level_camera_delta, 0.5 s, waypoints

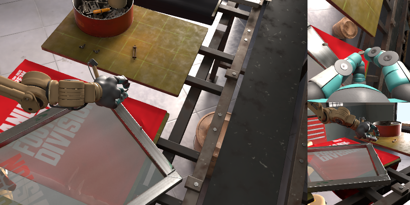R -54 903 687, 60 60 52, 80 -41 -44, 7, tips 0 -6 117, 19 11 120, -12 7 121. Camera 1001, 5 81 58, 100 -6 0

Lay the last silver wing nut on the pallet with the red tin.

R449516695495491507493t500504497i501500500m506496497
